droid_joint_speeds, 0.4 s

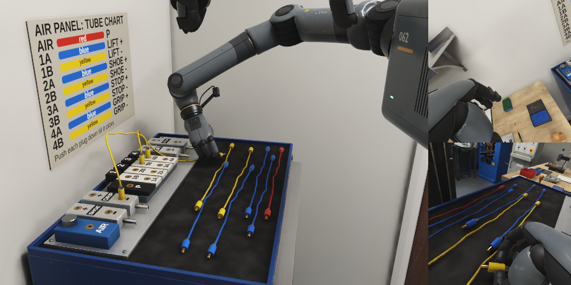R joints 67 71 -92 70 137 -82 -87, 465 -397 11, -39 -10 -91, -6 99 -9, 0, tips 17 33 107, 25 57 109, 6 44 67, -13 41 60. L joints 71 128 -44 113 -63 73 -164, 421 331 441, 0 0 -100, -100 0 0, 96, tips 17 13 122, 29 -106 123, 6 -107 125, -18 -107 121. Torso joints 794. Base. Camera 460 652 453, 1 -94 -35, -100 -1 0

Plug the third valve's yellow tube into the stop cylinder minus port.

[0.07, 0.12, 0.04, 0.12, -0.01, -0.07, 0.08, 0.99, 0.000, 0.000, 0.000, 0.000, 0.002, 0.002, 0.000, 0.000, 0.000, 0.000, 0.000, 0.003, 0.00, 0.00, 0.00, 0.00, 0.00, 0.00, 0.00, 0.00, 0.000, 0.000, 0.000, 0.000, 0.000, 0.000, 0.000, 0.000, 0.000, 0.000, 0.000, 0.000, 0.000, 0.000, 0.000, 0.000]
